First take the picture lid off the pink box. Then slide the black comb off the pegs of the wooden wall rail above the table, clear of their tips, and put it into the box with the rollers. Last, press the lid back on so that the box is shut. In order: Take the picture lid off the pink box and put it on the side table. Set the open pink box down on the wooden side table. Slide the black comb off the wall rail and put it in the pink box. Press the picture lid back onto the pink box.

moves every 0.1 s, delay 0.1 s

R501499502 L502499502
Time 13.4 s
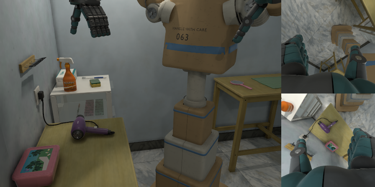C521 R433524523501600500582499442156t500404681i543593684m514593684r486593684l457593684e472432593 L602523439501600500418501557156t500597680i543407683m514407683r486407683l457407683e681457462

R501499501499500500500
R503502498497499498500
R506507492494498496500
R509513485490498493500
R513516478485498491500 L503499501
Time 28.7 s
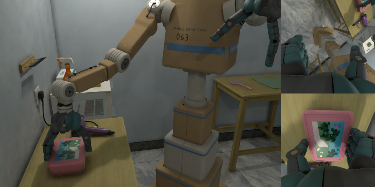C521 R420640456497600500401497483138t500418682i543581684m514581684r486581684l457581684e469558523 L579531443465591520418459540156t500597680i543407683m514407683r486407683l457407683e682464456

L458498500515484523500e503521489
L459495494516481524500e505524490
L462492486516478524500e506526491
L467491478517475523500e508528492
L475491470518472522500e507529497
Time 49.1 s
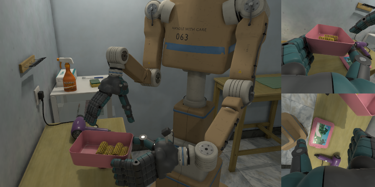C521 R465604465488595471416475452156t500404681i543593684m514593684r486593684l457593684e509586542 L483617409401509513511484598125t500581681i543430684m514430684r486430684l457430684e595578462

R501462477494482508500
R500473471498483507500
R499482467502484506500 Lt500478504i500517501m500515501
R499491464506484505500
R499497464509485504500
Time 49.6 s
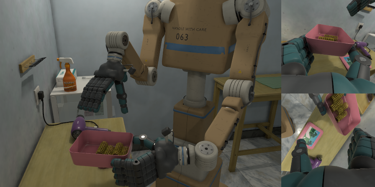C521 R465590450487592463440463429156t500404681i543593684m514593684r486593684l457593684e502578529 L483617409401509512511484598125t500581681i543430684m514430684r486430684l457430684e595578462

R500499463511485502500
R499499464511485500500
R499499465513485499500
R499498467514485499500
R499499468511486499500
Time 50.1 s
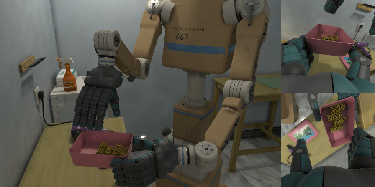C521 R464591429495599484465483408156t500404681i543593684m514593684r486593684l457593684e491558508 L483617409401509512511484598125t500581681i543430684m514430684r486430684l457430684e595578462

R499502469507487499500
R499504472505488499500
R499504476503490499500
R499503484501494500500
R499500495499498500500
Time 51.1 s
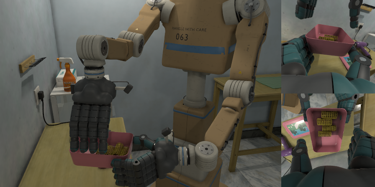C521 R462593412500600497487497401156t500404681i543593684m514593684r486593684l457593684e488534494 L483617409401508512511484598125t500581681i543430684m514430684r486430684l457430684e595578463

R502518504
R501515504t500502500i500497500m500497500r500497500l500497500
R501513505499500500500t500508500i500492500m500492500r500492500l500492500
R501511504t500511499i500488500m500488500r500488500l500488500
R501506504t500510499i500489500m500489500r500489500l500489500
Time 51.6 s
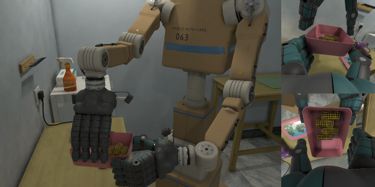C521 R463603413500600497488498401153t500408682i543588684m514588684r486588684l457588684e488535494 L484617409401508512511484598125t500581681i543430684m514430684r486430684l457430684e595578463

Rt500509499i500489500m500489500r500489500l500489500
Rt500503500i500499500m500499500r500499500l500499500 Lt500479503
Rt500503501i500501500m500501500r500501500l500501500
Rt500513504i500498501m500498501r500498501l500498501
Rt500525505i500492502m500492502r500492502l500492502
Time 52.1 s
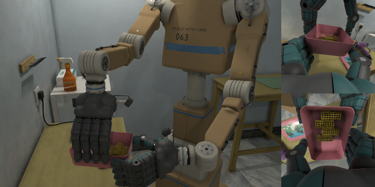C521 R463604413500600497488497401137t500416681i543579684m514579684r486579684l457579684e488536494 L483617409401508512511483598124t500581681i543430684m514430684r486430684l457430684e595579463

Rt500525505i500491502m500491502r500491502l500491502
Rt500526503i500489502m500489502r500489502l500489502
Lt500485503i500513501m500511501r500510501l500510501
Rl500489501 Lt500495501i500504500m500504500r500503500l500503500
L501497504t500501500i500499500m500499500r500499500l500499500
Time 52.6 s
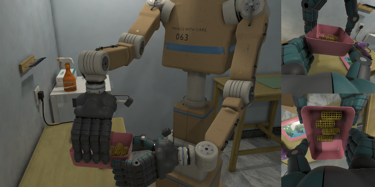C521 R463605413500600497488497401131t500421682i543578684m514578684r486578684l457577684e488536494 L484617409401508512510483598127t500582680i543429683m514429683r486429683l457429683e596579463

Ri500488501m500488501r500488501 Lt500501500i500499500m500499500r500499500l500499500
Lt500502500i500499500m500499500r500499500l500499500
Lt500502500i500498500m500498500r500498500l500498500
L503497502t500505500i500494500m500493500r500494500l500494500
L511496501t500512500i500491501m500486500r500491501l500491501
R501498505 L522496500t500512500i500482500m500478499r500482500l500482500
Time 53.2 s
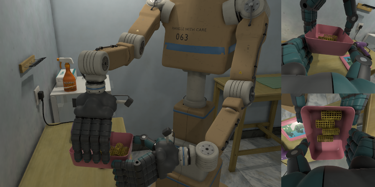C521 R463604412500600497488497401131t500421682i543577684m514577684r486577684l457577684e488535494 L485616409401508512511483598140t500588680i543422683m514422683r486422683l457422683e597579463

R497499510500504500500 L535495498i500489501m500488501r500489501l500489501
R492500516500509500500 L543494497m500494501
R486503522500514500500 L547494497i500496500m500496500r500496500l500496500
R483504524499517500500 L547494496
R481505525499518499500 L546495496
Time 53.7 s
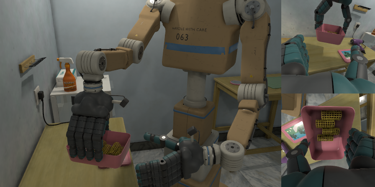C521 R457606420499600497469497405131t500421682i543577684m514577684r486577684l457577684e486545500 L508615406401509512511484598156t500597680i543407684m514407684r486407684l457407684e615584466

R481505525500518499500 L542495497
R480504525501518500500 L532496498
R481504525500518500500 L521496498
R481504525500518499500 L510496500
R481505525500518499500
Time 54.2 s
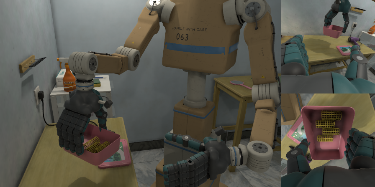C521 R447609432498600497439497421131t500421682i543577684m514577684r486577684l457577684e481554510 L523613404401509512511484598156t500597680i543406684m514406684r486406684l457406684e626583466

R481504524500517500500
R482505524500517500500
R481504524500518500500
R481504524500518499500
R481504525500518499500
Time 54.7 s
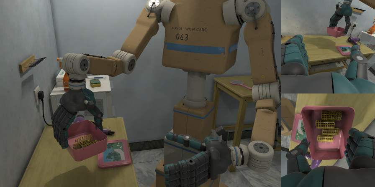C521 R437612445498600498416497446131t500421682i543577684m514577684r486577684l457577684e475559519 L523613404401508513511484598156t500597680i543406684m514406684r486406684l457406684e626583466

R481504524500518500500 L500498501
R481506524500517500500
R482508522500517500500
R483513519500515500500
R484518515500511500500
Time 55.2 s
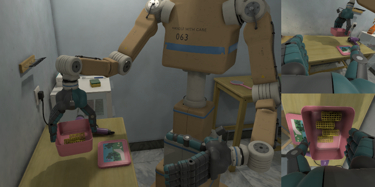C521 R426618456497600499403497476131t500421682i543577684m514577684r486577684l457577684e470562528 L523613404401508513511484598156t500597680i543406684m514406684r486406684l457406684e626583466

R488524510500507500500
R490526505499504500500
R492526501
R494526500
R496523500
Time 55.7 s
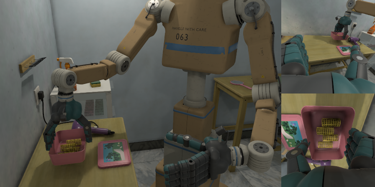C521 R421633458498600499401498484131t500421682i543577684m514577684r486577684l457577684e469561528 L523613404401508512511484598156t500597680i543406684m514406684r486406684l457406684e626583466

R497519500500500501500
R498513500
R500508501
R501506502
R502505502
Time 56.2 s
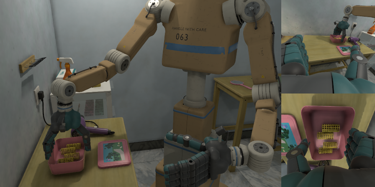C521 R419641458497600500401497484131t500421682i543577684m514577684r486577684l457577684e469560525 L523613404401508513511484598156t500597680i543406684m514406684r486406684l457406684e626583466

R502502501
hold
R501499502
hold
hold
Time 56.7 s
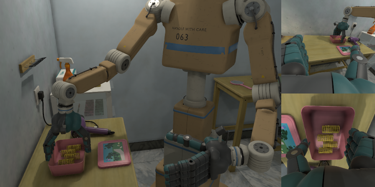C521 R420642458497600500401497484131t500421682i543577684m514577684r486577684l457577684e469559525 L523613404401508513511484598156t500597680i543406684m514406684r486406684l457406684e626583466

hold
Rt500524503i500489502m500489502r500489502l500489502 L500499501
L500499500
hold
hold
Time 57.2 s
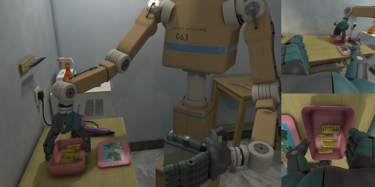C521 R420642458497600500401497484131t500421682i543577684m514577684r486577684l457577684e469560525 L523613404401508513511484598156t500597680i543406684m514406684r486406684l457406684e626583466

hold
R501498502t500512502i500494501m500494501r500494501l500494501
R501497502t500499500i500499500m500499500r500499500l500499500
Ri500501500m500501500r500501500l500501500
Rt500499500i500502500m500502500r500502500l500502500
Rt500499501i500503500m500503500r500503500l500503500
R502495502t500498501i500503500m500503500r500503500l500503500
R502486502t500490500i500508500m500508500r500508500l500508500
R502474503500500501500t500497500i500497500m500497500r500497500l500497500
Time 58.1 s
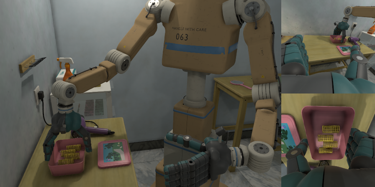C521 R420641458497600499401497484139t500416682i543581684m514581684r486581684l457581684e469560526 L523613404401508513511484598156t500597680i543406684m514406684r486406684l457406684e626583466

R497465507500501505500t500507499i500490500m500490500r500490500l500490500
R490462510500501510500t500509499
R482469513500502514500t500508499i500489500m500489500r500489500l500489500
R478477515500503517500t500508499i500489500m500489500r500489500l500489500
R476481516500503518500t500509499i500489500m500489500r500489500l500489500
